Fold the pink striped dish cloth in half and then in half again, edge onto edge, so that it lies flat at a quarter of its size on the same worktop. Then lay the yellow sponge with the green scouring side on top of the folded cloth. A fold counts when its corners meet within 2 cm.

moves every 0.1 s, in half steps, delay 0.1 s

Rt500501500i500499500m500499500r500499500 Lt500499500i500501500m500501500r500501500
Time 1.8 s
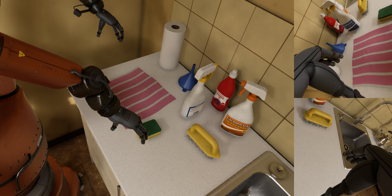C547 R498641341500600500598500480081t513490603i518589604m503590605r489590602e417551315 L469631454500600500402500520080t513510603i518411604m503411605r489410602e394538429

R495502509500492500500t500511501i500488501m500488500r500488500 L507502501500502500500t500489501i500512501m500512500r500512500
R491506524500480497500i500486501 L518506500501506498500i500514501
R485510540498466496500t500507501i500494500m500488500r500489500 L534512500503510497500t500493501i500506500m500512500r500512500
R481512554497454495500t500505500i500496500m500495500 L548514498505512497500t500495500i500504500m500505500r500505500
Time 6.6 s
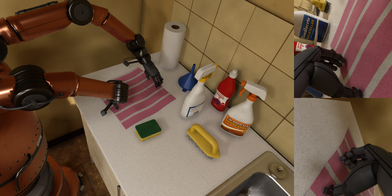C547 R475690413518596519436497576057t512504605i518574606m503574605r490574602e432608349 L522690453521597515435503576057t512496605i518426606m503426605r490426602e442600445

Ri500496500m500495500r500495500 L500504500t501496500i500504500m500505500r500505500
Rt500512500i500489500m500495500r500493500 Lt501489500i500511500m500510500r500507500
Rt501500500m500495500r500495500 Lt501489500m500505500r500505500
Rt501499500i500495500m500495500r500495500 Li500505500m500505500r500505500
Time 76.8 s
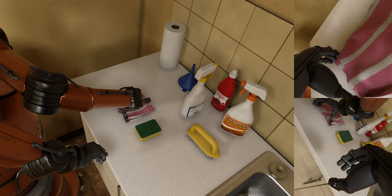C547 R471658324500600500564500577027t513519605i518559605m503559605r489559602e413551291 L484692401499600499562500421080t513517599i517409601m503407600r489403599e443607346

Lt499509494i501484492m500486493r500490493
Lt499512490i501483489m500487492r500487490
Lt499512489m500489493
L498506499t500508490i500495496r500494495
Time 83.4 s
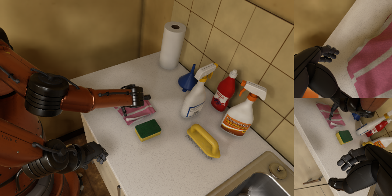C547 R471658324500600500564500577027t513519605i518559605m503559605r489559602e413551291 L482688407490599508561513422080t513522596i518399597m503399598r489398595e443610346

L510508482
L512504476
L515502476
L514500477
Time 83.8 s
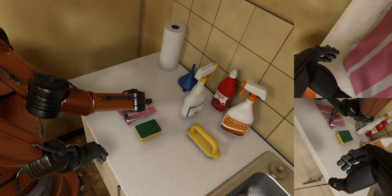C547 R471658324500600500564500577027t513519605i518559605m503559605r489559602e413551291 L484690403490599508561513422080t513522596i518399597m503399598r489398595e443612346

L513500482
L511500486
L508504491
L504508495
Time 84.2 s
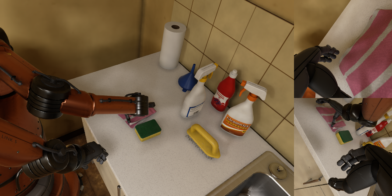C547 R471658324500600500564500577027t513519605i518559605m503559605r489559602e413551291 L487690399490599508561513422080t513522596i518399597m503399598r489398595e443613347

hold
L500506500
hold
hold
hold
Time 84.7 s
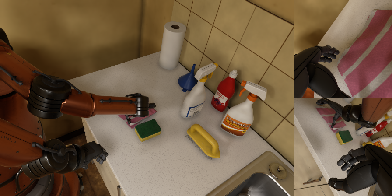C547 R471658324500600500564500577027t513519605i518559605m503559605r489559602e413551291 L487691399491599508561512421080t512522596i518399597m503399598r489398595e444613347

L500492500
L500480500
L500476500
L501476498500500500500t500498502i500505503m500506504r500506504
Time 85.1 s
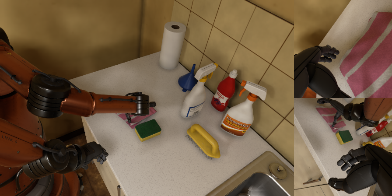C547 R471658324500600500564500577027t513519605i518559605m503559605r489559602e413551291 L487687399490599508561512422080t513522596i518399597m503399598r489398595e443611346

L512486492491500498500t500488507i500511507m500512507r500512507
L519496487483500496500m500513506r500512506
L512508492481498492500i500511505m500513503r500513503
L503514500483500489500t500493503m500505501r500504501
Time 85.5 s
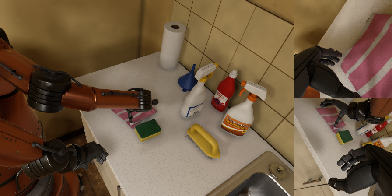C547 R471658324500600500564500577027t513519605i518559605m503559605r489559602e413551291 L490686397493600500561504421080t512513602i518409603m503411605r489410602e445608348

L496518502486500489500i500503501m500504500r500505500e498490499
L497514500488500490500i500504501m500502500r500502500e498492499
L497508500t500498501
Lt500495501i500505501r500506500
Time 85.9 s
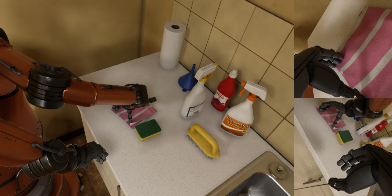C547 R471658324500600500564500577027t513519605i518559605m503559605r489559602e413551291 L490689397500599490561492421079t512507604i518415605m503416605r490416602e445605349

Lt500488502i500507501m500503500
Lt500482503i500510502m500505501
Lt500501499i500501500m500501500r500501500
Lt500508498i500497499m500498500r500495500
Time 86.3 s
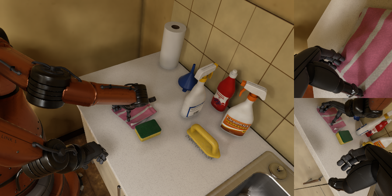C547 R471658324500600500564500577027t513519605i518559605m503559605r489559602e413551291 L490689397500600490561492421061t512494607i517421606m503419605r490421602e445605348

Li500495499
L500502500497502497500i500496499m500497500
L500502500495502496500t500505499i500495499m500494500r500496500
L498504499497502497500i501494499
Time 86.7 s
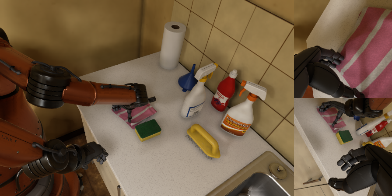C547 R471658324500600500564500577027t513519605i518559605m503559605r489559602e413551291 L490689397501599489560490421076t512505605i517416605m503416605r489416602e445604348

L498506499m501494500r500497500
L498508499500502500500t500504499i501494498m501492500r500496500
L500510500502502501500m501492501
L500510500502502501500t500505498i500493497m501490499r500494499
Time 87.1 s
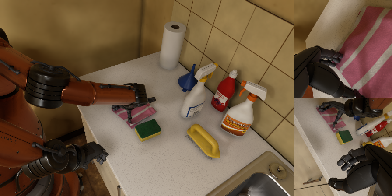C547 R471658324500600500564500577027t513519605i518559605m503559605r489559602e413551291 L490689396501599490559491420080t512510603i518409603m503410605r489411602e444604348

L499512502t500505498i500496498m500490498r500495498
L497514500499500502500t500506497m500490496r500494497
Lt500504498i500501500m500495497r500497498
L497512500500500500500t500506496i499497497m500494495r500495497
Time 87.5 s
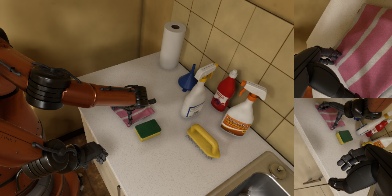C547 R471658324500600500564500577027t513519605i518559605m503559605r489559602e413551291 L490690396499600491559493420080t512515601i518404601m504399601r489405600e444605348

L498510499m500496496
L498508499502500501500t500503498i500497497m500497497r500497498
L498508499503500503500m500500499
L500508500506500505500t500498501i500501501m500502501r500504502
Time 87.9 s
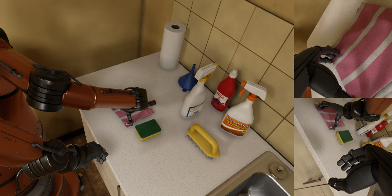C547 R471658324500600500564500577027t513519605i518559605m503559605r489559602e413551291 L490691396498600493559495419080t512519598i518401598m503396597r489401597e444607348

L500508500508500506500t500492503i500506503m500505502
Lt501485505i500510504m500508502
L497504500502500501500t501481506i500511505m500508503
hold
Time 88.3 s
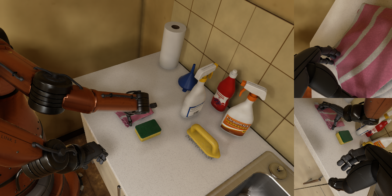C547 R471658324500600500564500577027t513519605i518559605m503559605r489559602e413551291 L490692396495600497559501419080t512514600i518405600m503401598r489405599e445610348

Lt501487503i500506502
Lt501493502r500501501
Lt501496501i500503501m500501501r500502501
Lt501500500i500501501
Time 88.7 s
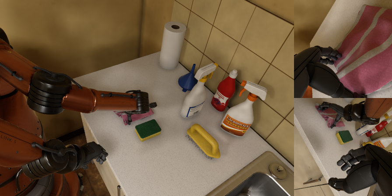C547 R471658324500600500564500577027t513519605i518559605m503559605r489559602e413551291 L490691396495600497559500419080t512507603i518409601m503404600r489406600e444609348

Lt501501500r500502501
Lt501502500i500500501r500502502
L499508502t501503499m500500501r500502502
L500502500t501504499r500502501
L500494500500500500500r500502500
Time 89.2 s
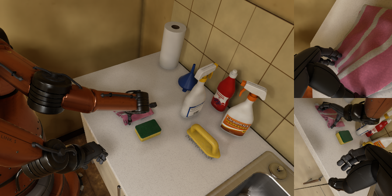C547 R471658324500600500564500577027t513519605i518559605m503559605r489559602e413551291 L489691397495600497559501419080t512509603i517408602m503404601r489408602e444609348

L500482500t500503500i500499500
L500472500t500502500
L497468503t500507496i500494496m500497498r500492496
L496476505t499507496
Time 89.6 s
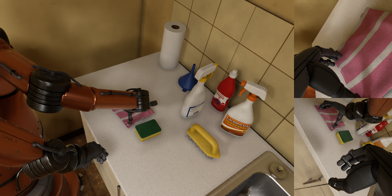C547 R471658324500600500564500577027t513519605i518559605m503559605r489559602e413551291 L490687397495600497559501419080t512513602i517407602m503404602r489410602e444606347

Lt500506497r500492496
hold
hold
L487504500503500503500
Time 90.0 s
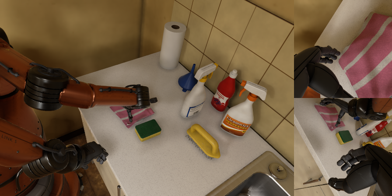C547 R471658324500600500564500577027t513519605i518559605m503559605r489559602e413551291 L489685397495600497559501419080t512519599i517402599m503402600r489401597e444605347

L476508498506498502500
L478512495507498504500
L489514494507500504500
L497514495506500505500
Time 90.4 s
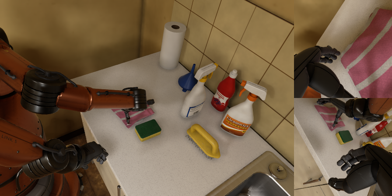C547 R471658324500600500564500577027t513519605i518559605m503559605r489559602e413551291 L485687396492600501559506420080t513520599i517402599m503402600r489401597e442608344

L501514496505500504500
L503514497503500503500
L503512497
L500508500
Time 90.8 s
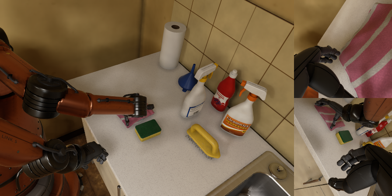C547 R471658324500600500564500577027t513519605i518559605m503559605r489559602e413551291 L486690396490599504559510420080t512520598i517402599m503402600r489401597e442611345

L497506500
L498506499
hold
hold
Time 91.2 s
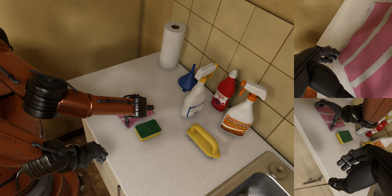C547 R471658324500600500564500577027t513519605i518559605m503559605r489559602e413551291 L486691396491599504559509420080t512520598i517402599m503402600r489401597e442611345

Lt501499500
L500502500
L499492502
L499478502
L508458494503504497500e492484488
L523448485502506491500t500496503i500504503m500504503r500506503e489480485
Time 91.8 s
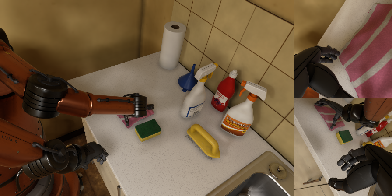C547 R471658324500600500564500577027t513519605i518559605m503559605r489559602e413551291 L486687396490599504559509420080t513519598i517402599m503402600r489401597e441608344

L543452473500508490500i500509506
L562462463502508488500t499496502i500505504m500504503r500506503
L573472456502508488500t499496502i500506503m500505503r500505503
L574480452502508488500t500495502i500502501m500503501
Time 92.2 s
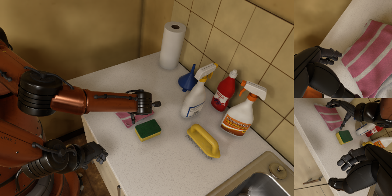C547 R471658324500600500564500577027t513519605i518559605m503559605r489559602e413551291 L497678389499600506555506416080t513516601i517408603m503406603r489407600e442606345

L574486452502508488500t500491503i500506502
L570492457500508487500t500497501i500501500m500502501
L558498468500508490500t500493502i500504502m500502501
L543502479501506493500t500502500i500498499
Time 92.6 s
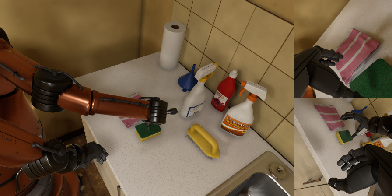C547 R471658324500600500564500577027t513519605i518559605m503559605r489559602e413551291 L511675380507600507550503414080t513509603i517413605m503408604r489410602e446609351

L523502488
hold
L500498500i500499500
hold
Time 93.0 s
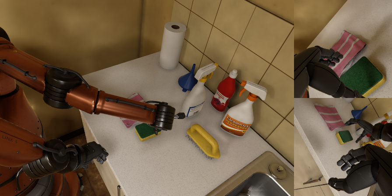C547 R471658324500600500564500577027t513519605i518559605m503559605r489559602e413551291 L517676377510599507548502412080t512511603i517411604m503410605r489410602e450613356

L500504500
L500524497
L500544497
L501554498
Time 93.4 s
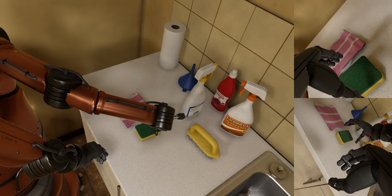C547 R471658324500600500564500577027t513519605i518559605m503559605r489559602e413551291 L517679377510599507548501412080t512511603i517411604m503410605r489410602e450616358

L500552500
L499532502498500499500
hold
hold
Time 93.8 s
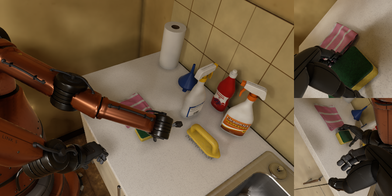C547 R471658324500600500564500577027t513519605i518559605m503559605r489559602e413551291 L517688377510599507548501412080t512511603i517411604m503410605r489410602e451621361

Lt500495501i500505501m500505500r500506500
Lt500488501i500511501m500511500r500512500
Lt500490501i500511501m500513501r500511500
Lt500487500i500512500m500513500r500511500
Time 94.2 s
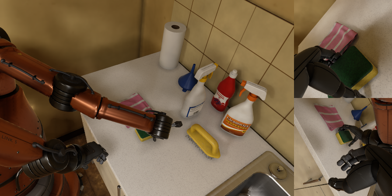C547 R471658324500600500564500577027t513519605i518559605m503559605r489559602e413551291 L517688377510599506548501412077t513506604i517417605m503415605r490416602e451621361

Lt500497500i500501500m500501500r500505500
Lt500492500i500503500m500501500r500505500
L500500500t500486500i500507500m500504500r500505500
Lt500483500i500510500m500506500
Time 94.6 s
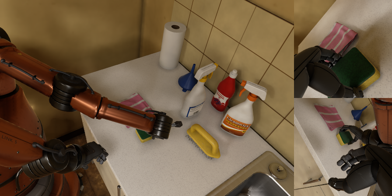C547 R471658324500600500564500577027t513519605i518559605m503559605r489559602e413551291 L517688377510599506548501412062t513498604i517424605m503423605r490425602e451621361

L500498500t500485499i500509500m500506500r500505500
L501484498t500486498i500508499m500506499r500506500
L503470500t500487498i500508499m500506499r500507500
L502452501t500490499m500506500r500508500
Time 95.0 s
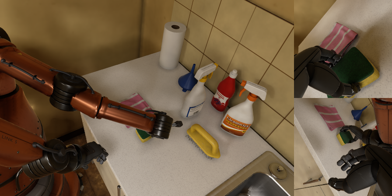C547 R471658324500600500564500577027t513519605i518559605m503559605r489559602e413551291 L518686376510599506548501412044t513487604i517431605m503429605r489429603e451619360

L500444503t500494499r500507500
L502460501t500496500i500504500r500506499
Lt500497500i500503500r500506499
Lt499497500i500502500
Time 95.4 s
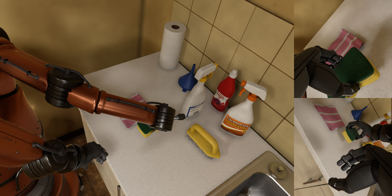C547 R471658324500600500564500577027t513519605i518559605m503559605r489559602e413551291 L518677377510599506548500412042t513487604i517433605m503432605r489434603e451614358

Lt499496500m500501500
Lt499496500i500501500
L492496509500498500500t499496500e492500485
L478492533500496500500e481480463
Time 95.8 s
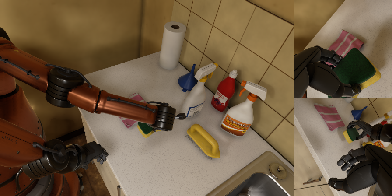C547 R471658324500600500564500577027t513519605i518559605m503559605r489559602e413551291 L518677377510599506548501412045t513491605i517433605m503433606r489436602e451614358

L463488557500494500500e475464458
L449488577500494500500e474458460
L442496589500492500500t499495500e482468472
L440508591500492500500
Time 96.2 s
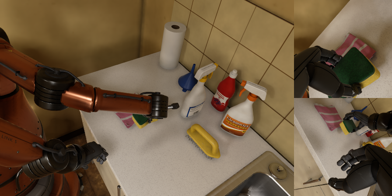C547 R471658324500600500564500577027t513519605i518559605m503559605r489559602e413551291 L511675388510599507551500414047t513492605i517432605m503432606r489436602e446608350

L448522582502492501500
L463542557502492501500
L479548532
L491536514
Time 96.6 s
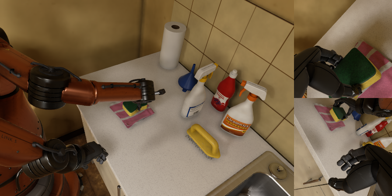C547 R471658324500600500564500577027t513519605i518559605m503559605r489559602e413551291 L500680405509599507556500417048t513493605i517432605m503432606r489436602e445606349

L497522503
L498512499
L498506499t499495500i501500501m500499500r500501500
L500502500t499502500i501494501m500493500r500493501
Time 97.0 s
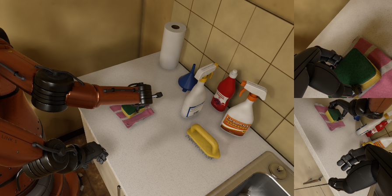C547 R471658324500600500564500577027t513519605i518559605m503559605r489559602e413551291 L499686407509599507557501418048t513493605i517432605m503432606r489436602e446609350

Lt499511500i500486500m500485500r500483501
Lt500515499i500484499m500483500r501481500
Lt500513498i500488499m500487499r501483498
Lt500506499i500494499m500494499r500491498
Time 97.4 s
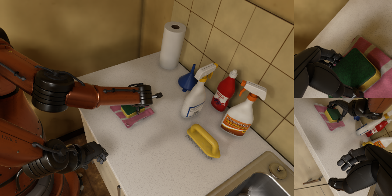C547 R471658324500600500564500577027t513519605i518559605m503559605r489559602e413551291 L499687407509599507557501418071t512503605i518419606m503419606r489420604e446609350

Lr500497499
hold
hold
hold
L499476502
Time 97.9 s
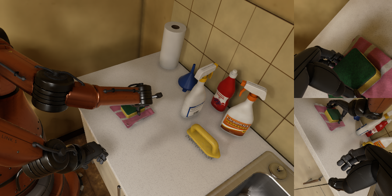C547 R471658324500600500564500577027t513519605i518559605m503559605r489559602e413551291 L499687407509599507557501418080t512509604i518413605m503413605r490412602e446609350

L499452504
L490432509
L475420518
L461418528e478446482
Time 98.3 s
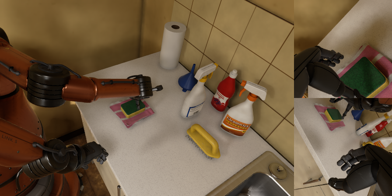C547 R471658324500600500564500577027t513519605i518559605m503559605r489559602e413551291 L497673409510599507557501418080t512509604i518413605m503413605r490412602e444599348

L453426534
L448434540
L446442543
L440450547
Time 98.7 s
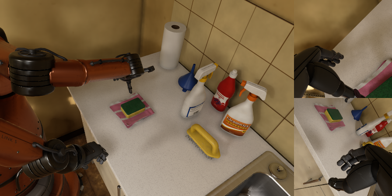C547 R471658324500600500564500577027t513519605i518559605m503559605r489559602e413551291 L487660416510599507557500418080t512509604i518413605m503413605r490412602e440591346

L437458544
L445468538
L459478528
L477488518
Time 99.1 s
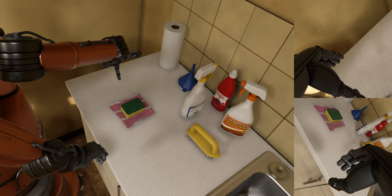C547 R471658324500600500564500577027t513519605i518559605m503559605r489559602e413551291 L474651426509599507557500418080t512509604i518413605m503413605r490412602e435580346

hold
hold
hold
L516508484
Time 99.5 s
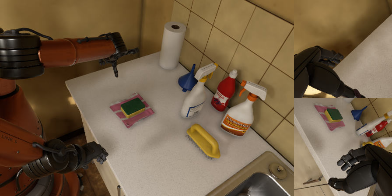C547 R471658324500600500564500577027t513519605i518559605m503559605r489559602e413551291 L473651426509599507557501418080t512509604i518413605m503413605r490412602e435579346

L534518468
L551528457
L561536452
L564544451
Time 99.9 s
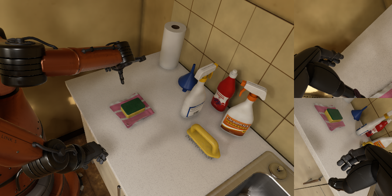C547 R471658324500600500564500577027t513519605i518559605m503559605r489559602e413551291 L482655419509599508557501418080t512509604i518413605m503413605r490412602e436584345

L560552456
L555560462
L548570467
L536578475e521564512
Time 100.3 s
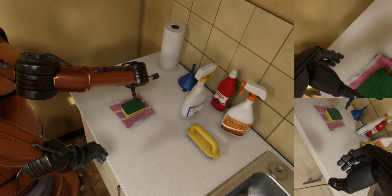C547 R471658324500600500564500577027t513519605i518559605m503559605r489559602e413551291 L495668410509599508557501418080t512509604i518413605m503413605r490412602e441595346

L524584484
L512570492
L503550497
L500524500
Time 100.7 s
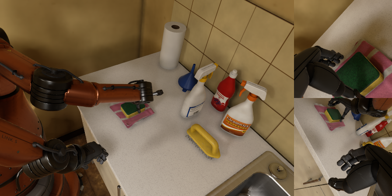C547 R471658324500600500564500577027t513519605i518559605m503559605r489559602e413551291 L499685407509599508557501418080t512509604i518413605m503413605r490412602e446609350

hold
L500500500
Lt500493500i500505500m500507500r500506500
Lt500486500i500512500m500513500r500512500
Lt500487500i500510500m500513500r500512500
